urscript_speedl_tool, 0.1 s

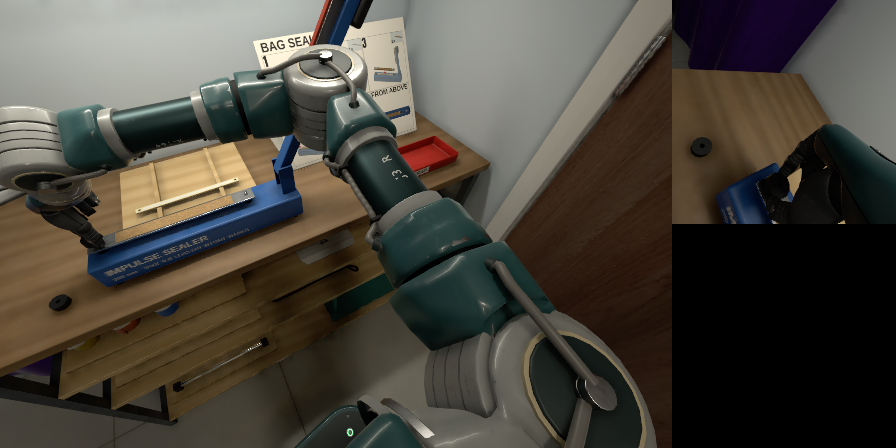R -419 370 282, 0 100 0, -89 0 45, 11, tips 16 29 124, 15 67 125, 7 44 64, -10 41 57, -21 41 52. Base. Camera 471, 0 77 64, 100 0 0

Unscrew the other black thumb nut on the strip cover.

speedl(in_tool([0.000, 0.000, 0.000, 0.00, 0.00, 0.00]), a=5)
rq_move(255)
set_thumb([0.000, -0.076, 0.019])
set_index([-0.003, 0.080, 0.019])
set_middle([0.000, -0.007, 0.013])
set_ring([-0.002, 0.002, 0.016])
set_little([-0.003, 0.002, 0.010])
set_base([0.000, 0.000, 0.00])
